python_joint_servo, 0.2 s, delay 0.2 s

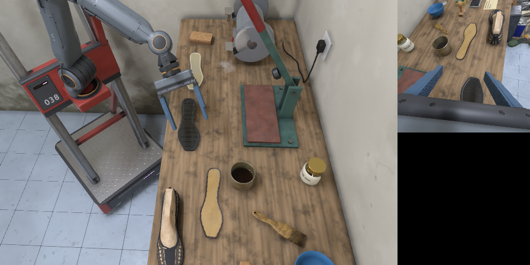R joints -25 1 114 132 -37 98, 687 137 138, 69 -18 -70, -53 -79 -32, 106. Torso joints 455. Camera 1174 -250 931, -44 39 -81, 67 74 -1
arm.servo_j([-0.429, 0.024, 1.992, 2.298, -0.644, 1.714])
arm.gripper.move(0.106)
torso.move(0.455)

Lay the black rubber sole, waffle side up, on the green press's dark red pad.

arm.servo_j([-0.632, 0.080, 1.939, 2.440, -0.967, 1.762])
arm.gripper.move(0.103)
